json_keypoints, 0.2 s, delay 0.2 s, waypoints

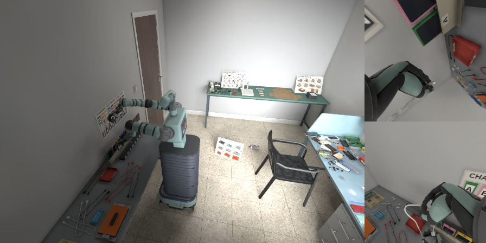R 514 250 1286, -21 69 -70, 98 19 -11, 0, tips 14 34 90, 16 45 91, 5 38 54. L 508 266 992, -28 94 -19, -96 -29 0, 1, tips 13 -31 104, 18 -45 105, 3 -46 105. Base. Camera -353 1381 2147, 18 -81 -55, -98 -21 -1
{"right": {"points": [539.2, 167.6, 1369.6, 504.3, 248.2, 1287.2, 523.8, 252.0, 1285.0], "thumb": [14.3, 34.4, 90.4], "index": [16.0, 45.4, 91.4], "middle": [5.5, 37.8, 53.9]}, "left": {"points": [541.7, 152.9, 1015.3, 497.5, 262.6, 992.0, 518.1, 268.7, 992.0], "thumb": [13.0, -31.1, 103.6], "index": [17.6, -44.8, 104.7], "middle": [3.1, -45.5, 104.6]}, "base": [0.0, 0.0, 0.000]}

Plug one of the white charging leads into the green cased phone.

{"right": {"points": [542.4, 172.1, 1357.7, 508.0, 253.0, 1275.4, 527.5, 256.6, 1273.2], "thumb": [14.9, 38.6, 88.8], "index": [16.6, 42.0, 89.6], "middle": [5.5, 37.9, 53.8]}, "left": {"points": [565.1, 148.0, 1015.5, 521.5, 257.8, 992.3, 540.8, 263.6, 992.3], "thumb": [14.9, -47.9, 96.7], "index": [16.8, -34.3, 99.7], "middle": [3.4, -41.0, 102.3]}}
